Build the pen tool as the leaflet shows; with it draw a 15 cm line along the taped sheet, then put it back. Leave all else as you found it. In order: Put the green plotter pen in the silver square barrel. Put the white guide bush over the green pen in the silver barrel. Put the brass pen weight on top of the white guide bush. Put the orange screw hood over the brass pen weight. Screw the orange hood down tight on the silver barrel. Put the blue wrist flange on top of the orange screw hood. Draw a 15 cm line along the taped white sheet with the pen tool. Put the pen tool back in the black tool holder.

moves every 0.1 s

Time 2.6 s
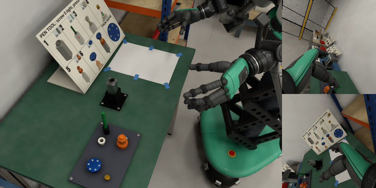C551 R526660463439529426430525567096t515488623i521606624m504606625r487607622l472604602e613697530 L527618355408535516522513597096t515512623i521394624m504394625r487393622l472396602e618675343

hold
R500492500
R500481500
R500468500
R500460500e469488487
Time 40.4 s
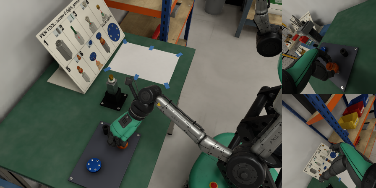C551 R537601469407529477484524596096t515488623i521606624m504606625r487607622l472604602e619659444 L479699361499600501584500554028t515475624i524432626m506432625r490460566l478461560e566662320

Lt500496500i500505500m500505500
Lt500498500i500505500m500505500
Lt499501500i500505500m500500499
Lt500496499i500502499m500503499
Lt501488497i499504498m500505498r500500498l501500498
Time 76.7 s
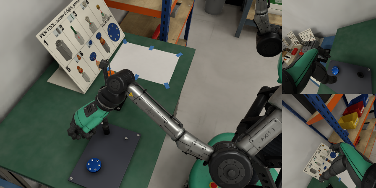C551 R537601469407529477484524596096t515488623i521606624m504606625r487607622l472604602e619659444 L458671350500600501590500543070t515496624i524411625m507411626r490459566l479461559e549647314

L496528471499470500500
L497538477499479499500
L498548484
L500549491
L500541496
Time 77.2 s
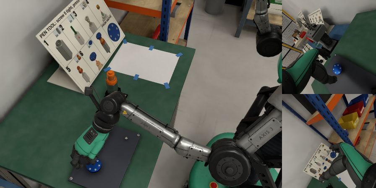C551 R537601469407529477484524596096t515488623i521606624m504606625r487607622l472604602e619659444 L456690339500600500574500567070t515496624i524411625m507411626r490459566l479461559e551652318

L500525499
L500511501
hold
hold
hold
L501506499501500501500t500495500i500505500m500504500
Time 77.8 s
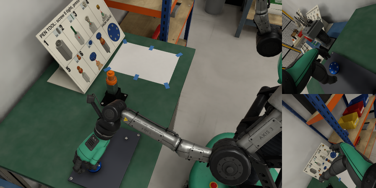C551 R537601469407529477484524596096t515488623i521606624m504606625r487607622l472604602e619659444 L456697339500600500574500567070t515496624i524411625m507411626r490459566l479461559e552653319

L502513499501499501500i500503500m500502499
L502517498t500484499i499508500m500507499r500500498l500500498
L501516499t500498500i500502500m500501500r500501500l500500501e501501500
L501514500m500501500l500500501
L500511500i500498500r500500501
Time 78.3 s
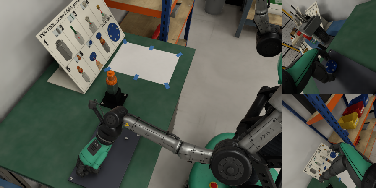C551 R537601469407529477484524596096t515488623i521606624m504606625r487607622l472604602e619659444 L456704339500600501573500568057t515488624i524417625m507415625r490460566l479461560e553654319

hold
L500501500i500499500
hold
Lt500495500i500505500m500505500
hold
Lt500495500i500505500m500505500
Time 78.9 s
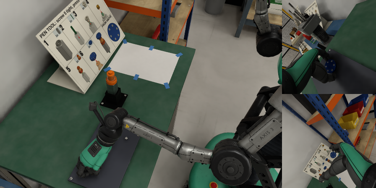C551 R537601469407529477484524596096t515488623i521606624m504606625r487607622l472604602e619659444 L456705339499600501573500568053t516487624i523420625m507419625r490460566l479461560e553654319

Lt499496500i500505500m500505500
Lt499496500i500505500
Lt500496500i500505500m500504500
Lt501495500i500502500m500502500
Lt502481497i499508499m499508498r500500497l500500498
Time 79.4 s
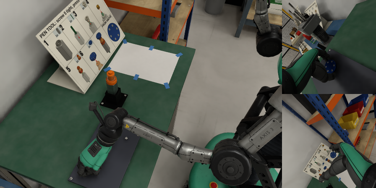C551 R537601469407529477484524596096t515488623i521606624m504606625r487607622l472604602e619659444 L456705339499600501573500568046t515485625i524424625m507424625r490460566l479461560e553654319

Lt503468491i499514497m499514496l501500497
Lt503465489i498517496m499516495r500500497
Lt503465489i498520496m500519495r500500497l501499497
Li498520495m500519494r500500497
Lr500500497l500500498
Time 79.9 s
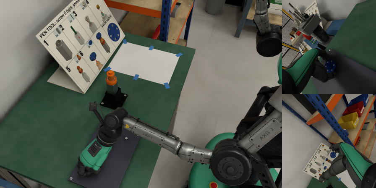C551 R537601469407529477484524596096t515488623i521606624m504606625r487607622l472604602e619659444 L456705339499600501573500568043t515482624i524424625m506424625r490460562l479460555e553654319

Lr500500497l500500498
hold
L500498500i498519496r500499497l500499498
L500490500
L500479501
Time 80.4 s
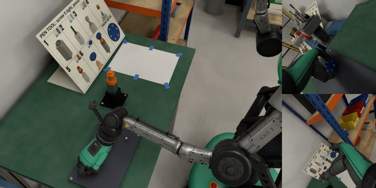C551 R537601469407529477484524596096t515488623i521606624m504606625r487607622l472604602e619659444 L456704339500600501573500568043t515482624i524425625m506424625r490459558l478459553e553654319

L501464504r500499499l500499498
L502455510
L504453524500503500500
L506458539500506500500r499499499
L507465551500510500500
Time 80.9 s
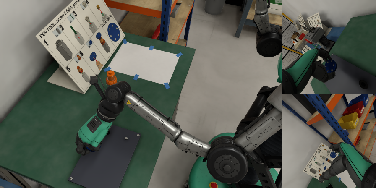C551 R537601469407529477484524596096t515488623i521606624m504606625r487607622l472604602e619659444 L458684347499600501576500565043t515482624i524425625m506424625r490458556l478458551e550652320

L508471557500512500500e487497519
L509475559500513499500e486496521
L509475558500513499500
L509476558500513500500
L509476558500513500500
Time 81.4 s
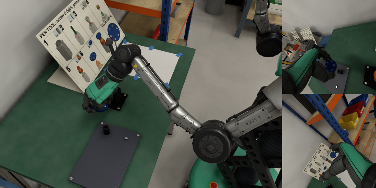C551 R537601469407529477484524596096t515488623i521606624m504606625r487607622l472604602e619659444 L463670379499600500589501545043t515482624i524425625m506424625r490458556l478458551e543650331

L510476558501513500500
L509476558501513500500
L509482555501509500500
L508489551500506500500
L507498540
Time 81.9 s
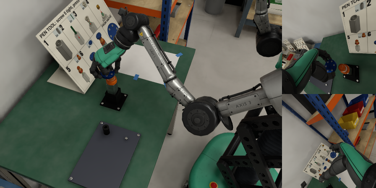C551 R537601469407529477484524596096t515488623i521606624m504606625r487607622l472604602e619659444 L467661407500600500595500530043t515482624i524425625m506425625r490458556l478458551e539647349

L505502529
L502503515
hold
L500499500
hold
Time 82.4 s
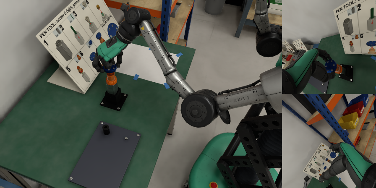C551 R537601469407529477484524596096t515488623i521606624m504606625r487607622l472604602e619659444 L468662412499600501595500530043t515482624i524425625m506425625r490458556l478458551e539646355

hold
L500501500
L500503499501500500500
L500505498
L500506499
L500506500
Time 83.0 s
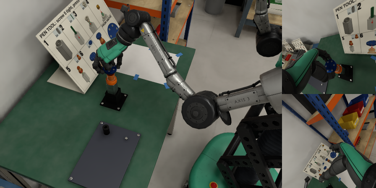C551 R537601469407529477484524596096t515488623i521606624m504606625r487607622l472604602e619659444 L468664412499600502595500530043t515482624i524425625m506425625r490458556l478458551e539647354

L500506500
L500506500
L500506500
L501505500
Lt502464488i497519495r500499500
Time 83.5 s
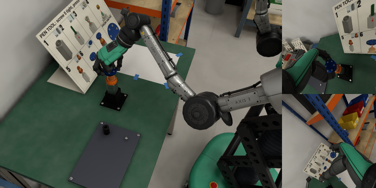C551 R537601469407529477484524596096t515488623i521606624m504606625r487607622l472604602e619659444 L468666412499600502595500530042t515482624i524425625m506425625r490458556l478458551e540648354

hold
hold
L500500500500500500500
hold
hold
hold
L500499500
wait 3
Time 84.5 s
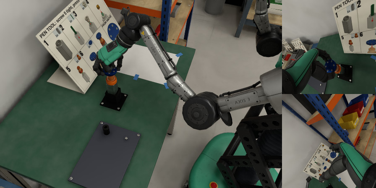C551 R537601469407529477484524596096t515488623i521606624m504606625r487607622l472604602e619659444 L468666412499600502595500530043t515482624i523425625m506425625r490457556l478458551e540648354

L500500500t502469492i498516497m500515496
Lt501487498i499507499m500506499
Lt500501500i500499500m500499500
Li500499500
Lt500501500i500498500m500499500
Lt500501500i500498500m500498500
Lt500504500i500496500m500496500
Lt500510499i500491500m500490500r500500503l500501501
Lt500508500r500501504l501502505
Li500496500m500496500r500502507l500502504
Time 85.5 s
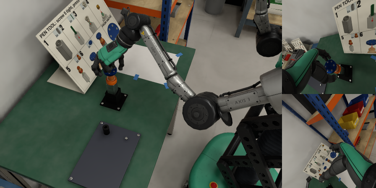C551 R537601469407529477484524596096t515488623i521606624m504606625r487607622l472604602e619659444 L468667412499600502595500530064t515493624i524415625m506414625r490458559l478459552e540648354

L501499500t500501500r500501504l501501506
L504494498500500499500t500499500r500499503
L509488496r500500502l501500504
L515487493505493504500l500500502
L522491490510485509500r500501501
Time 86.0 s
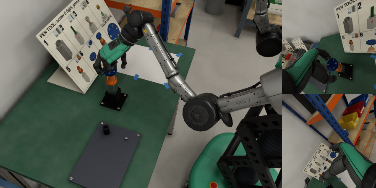C551 R537601469407529477484524596096t515488623i521606624m504606625r487607622l472604602e619659444 L471663411498600504595501533064t515493624i524414625m506414625r490459564l479461559e541649352

L526498488514479513500r500501501
L526502489515478514500
L521511491515477514500r500501501
L514519494515477513500
L506525498515477514500
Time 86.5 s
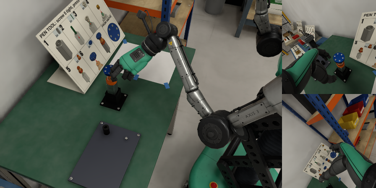C551 R537601469407529477484524596096t515488623i521606624m504606625r487607622l472604602e619659444 L481666407470592523574508566064t515493624i524414625m506414625r490460566l478461559e553661346

L499526501515478514500
L495526503515478514500e518511506
L495525503514479513500
L495520503512482511500
L497516502510486509500
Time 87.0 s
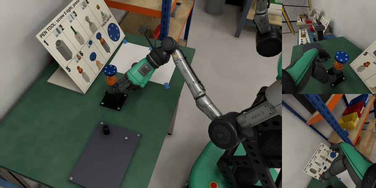C551 R537601469407529477484524596096t515488623i521606624m504606625r487607622l472604602e619659444 L478677408441576528544502590064t515493624i524414625m506414625r490460566l478461559e562666349

L498509501506491506500
hold
hold
L500500500
hold
L498502501
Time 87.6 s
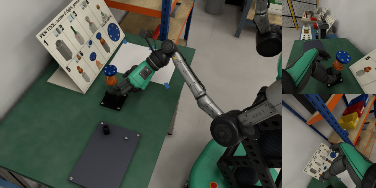C551 R537601469407529477484524596096t515488623i521606624m504606625r487607622l472604602e619659444 L477680408435571527537499593064t515493624i524414625m506414625r490460566l478461559e564667351

L494505503
L489508505t500495500i500504500m500504500
L487511506i500505500m500505500
L488512506t500495500i500505500m500505500
L490511505t500496500i500505500m500505500
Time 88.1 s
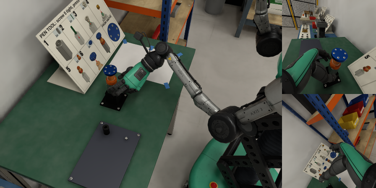C551 R537601469407529477484524596096t515488623i521606624m504606625r487607622l472604602e619659444 L472684410435571526537499593055t515488624i524419625m506418625r490460566l478461559e562666354

L491509504t500496500i500504500
L493507502t500498500i500501500m500501500
L495505501t501491499i500504499m500504499r500499499l501500499
Lt500501500i500501500m501500500r500500501l501500500
Lt500501500m500501500r500500501
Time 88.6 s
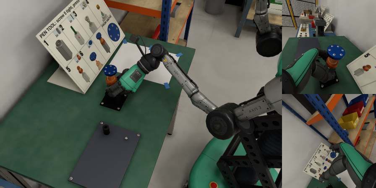C551 R537601469407529477484524596096t515488623i521606624m504606625r487607622l472604602e619659444 L469687412435571527537499593043t515481624i524424625m506423625r490460565l479461559e561665356

L500500500t500500501i500501500m500501500
Lt500496500i500505500m500505500
Lt500495500
Lt500495500i500504500m500504500
Lt500496500i500505500m500505500
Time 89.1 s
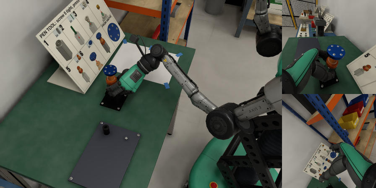C551 R537601469407529477484524596096t515488623i521606624m504606625r487607622l472604602e619659444 L468688412435571527537499593036t515479624i524428625m506428625r490460566l479461559e561665356

Lt500496500i500505500
Lt500495500i500505500m500504500
Lt500497500i500501500m500501500
Lt501489497i499505498m500505498r500500498l500500499
Lt501481494i499509497m500509496r500500497l500500497
Lt502477493i499511497m500511496r500500497
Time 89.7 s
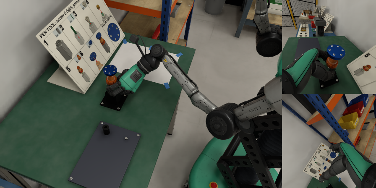C551 R537601469407529477484524596096t515488623i521606624m504606625r487607622l472604602e619659444 L468688412435571527537499593030t515475624i524431625m506431625r490460565l479461558e561665356

Lt502478494r500500497l501500497
Li498512498r500500497
Lr500500497l500500498
Li498512497r500500497l500500498
hold
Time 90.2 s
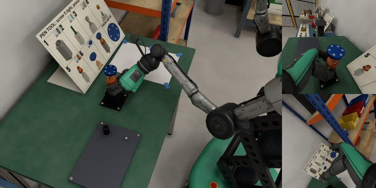C551 R537601469407529477484524596096t515488623i521606624m504606625r487607622l472604602e619659444 L468688412435571527537499593029t515475624i523432626m507431625r490460560l479460554e561665356

L500496500r500499497l500499498
L500488500
L500477500
L501465500i499511497r500499499l500499499e492495501
L502460507500501501500e490493504
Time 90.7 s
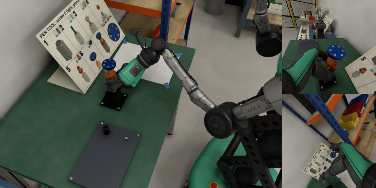C551 R537601469407529477484524596096t515488623i521606624m504606625r487607622l472604602e619659444 L468678412435571527537499593029t515475624i523432625m507431625r490459557l478459552e560664357

L505465522500505501500
L508478538500511500500r499499499l500499499e492492513
L510493549500517500500e490492508
L511502553500521500500e492493506
L511507555500523500500e496495508
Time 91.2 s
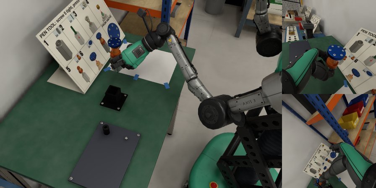C551 R537601469407529477484524596096t515488623i521606624m504606625r487607622l472604602e619659444 L473672434443571542559499581029t515475624i523432625m507431625r490458556l478458551e555660361

L512506555501524500500e491492507
L511507555501523500500e489490508
L511508555500522500500e489488511
L511512555500520500500e490486516
L510516550501516500500e495487520
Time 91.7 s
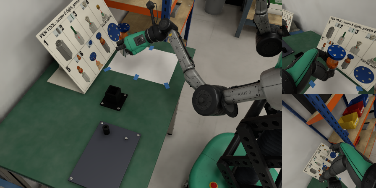C551 R537601469407529477484524596096t515488623i521606624m504606625r487607622l472604602e619659444 L478676460460571558582500557029t515475624i523432625m507431625r490458556l478458551e550655368

L509523541501509500500
L508526531
L506525521t504478494m499510497r500499500
L504519513
L502510506
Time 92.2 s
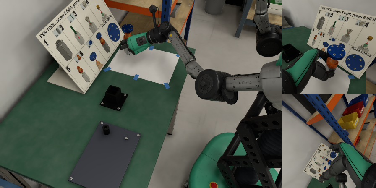C551 R537601469407529477484524596096t515488623i521606624m504606625r487607622l472604602e619659444 L482689475465571562587499550029t515475624i523432625m506431625r490457556l478458551e553651379

hold
hold
L501499499
hold
hold
L500503500
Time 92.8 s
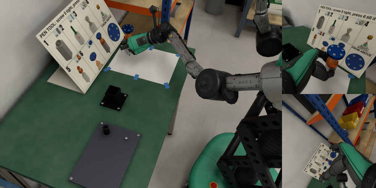C551 R537601469407529477484524596096t515488623i521606624m504606625r487607622l472604602e619659444 L482689475465570562587499550029t515475624i523432625m506431625r490457556l478458551e554651380

L500508500
L501511500500501501500
L502510499
L507506497
L513501495
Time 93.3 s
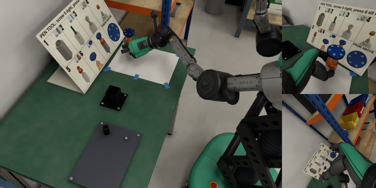C551 R537601469407529477484524596096t515488623i521606624m504606625r487607622l472604602e619659444 L482694475465570562587500549029t515475624i523432625m506431625r490457556l478458551e555652380

L519498493
L523499491
L525499491e504512484
L525499491
L524499491
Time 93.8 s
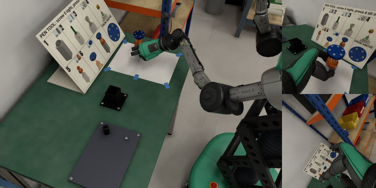C551 R537601469407529477484524596096t515488623i521606624m504606625r487607622l472604602e619659444 L494693471465570562587500549029t515475624i523432625m506431625r490457556l478458551e557658372

L524499491
L524499491
L525499491
L525499492
L524499491
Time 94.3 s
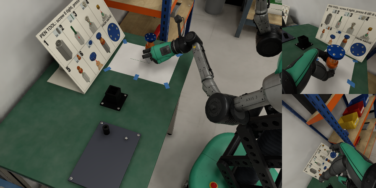C551 R537601469407529477484524596096t515488623i521606624m504606625r487607622l472604602e619659444 L507693466465570562587500549029t515475624i523432625m506431625r490457556l478458551e562663366

L524500491e506506489
L524500491e505505489
L521499493
L517498494
L510494496
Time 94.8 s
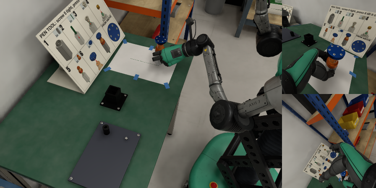C551 R537601469407529477484524596096t515488623i521606624m504606625r487607622l472604602e619659444 L517693462465570562587500549029t515475624i523432625m506432625r490457556l478458551e565666361

L504490498
L500486500
L500486500
L500490500
L500495500t502478494
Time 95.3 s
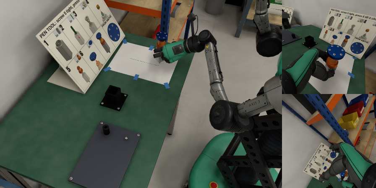C551 R537601469407529477484524596096t515488623i521606624m504606625r487607622l472604602e619659444 L518688462465570562587500549029t515475624i523432625m506432625r490457556l478458551e565666361

hold
hold
hold
L495492494500497500500
L489484487499493500500
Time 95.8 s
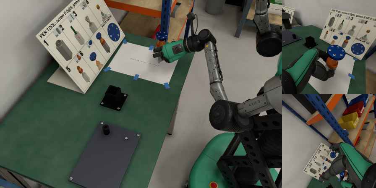C551 R537601469407529477484524596096t515488623i521606624m504606625r487607622l472604602e619659444 L516686460463570561586500552029t515475624i523432625m506431625r490457556l478458551e565666361

L482476481499490500500
L478473477499488499500e490495501
L471472471499485499500e488494501
L467474467498484500500e487493500
L464481464498483500500e489494498
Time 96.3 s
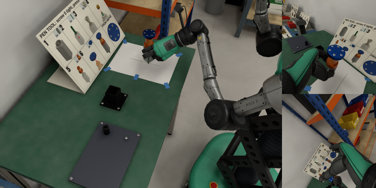C551 R537601469407529477484524596096t515488623i521606624m504606625r487607622l472604602e619659444 L502674446451572549571501570029t515475624i523432625m506431625r490457556l478458551e560664361

L462488463498483500500e489494496
L461494461498483500500e489495496
L461495461497484500500e489494496
L461496461497484500500e488493497
L462495462498483500500e488491498
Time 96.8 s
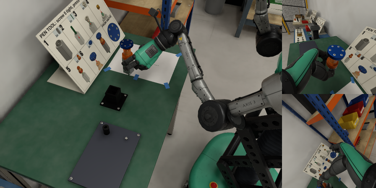C551 R537601469407529477484524596096t515488623i521606624m504606625r487607622l472604602e619659444 L484671428441574532551503586029t515475624i523432625m506431625r490457556l478458551e555660358

L463498462498484500500e488491499
L465501465498485500500e489492499
L474512474499491500500
L485522485500496500500
L494525493
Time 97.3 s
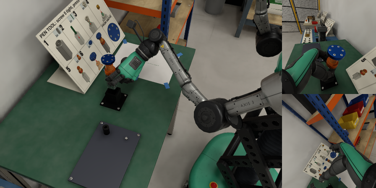C551 R537601469407529477484524596096t515488623i521606624m504606625r487607622l472604602e619659444 L468678413436575518533505594029t515475624i523432625m506431625r490457556l478458551e551658357

L499519498
L501510500
L502503500
hold
hold
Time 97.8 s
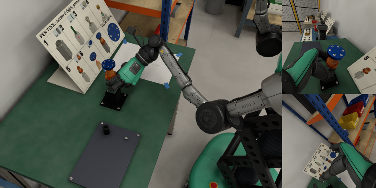C551 R537601469407529477484524596096t515488623i521606624m504606625r487607622l472604602e619659444 L468682412436575518533505594029t515475624i523432625m506431625r490457556l478458551e552659357

hold
hold
Lt504478493
hold
L501498500
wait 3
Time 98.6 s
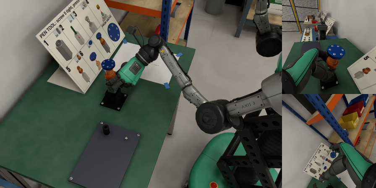C551 R537601469407529477484524596096t515488623i521606624m504606625r487607622l472604602e619659444 L468682412436575518533505594029t516475624i523432625m506431625r490457556l478458551e552659357

L500499500499500501500
L500501500498501501500
L500502501
hold
L501500501500500501500
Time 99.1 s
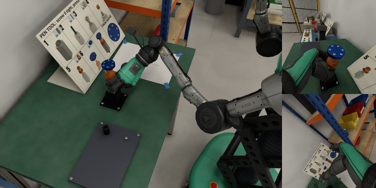C551 R537601469407529477484524596096t515488623i521606624m504606625r487607622l472604602e619659444 L468682413436575518534507594029t516475624i523432625m506431625r490457556l478458551e552659357

L500500501
L500500501
L499499502
hold
L500499502
